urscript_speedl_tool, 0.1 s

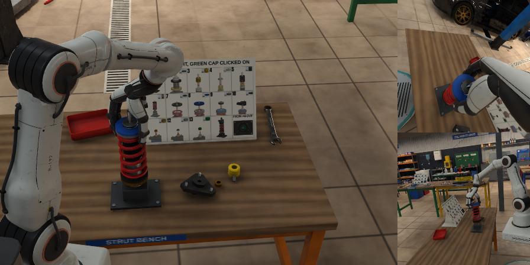R -178 902 1108, 4 98 -18, -75 15 64, 71, tips 22 20 176, 34 111 178, 9 112 178, -14 60 80, -31 59 73. Base. Camera 1861, 1 63 78, 100 -2 0

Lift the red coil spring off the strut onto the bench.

speedl(in_tool([0.031, -0.033, -0.248, 0.00, 0.00, 0.00]), a=5)
rq_move(150)
set_thumb([0.000, 0.000, 0.000])
set_index([0.000, 0.000, 0.000])
set_middle([0.000, 0.000, 0.000])
set_ring([0.000, 0.000, 0.000])
set_little([0.000, 0.000, 0.000])
set_base([0.000, 0.000, 0.00])
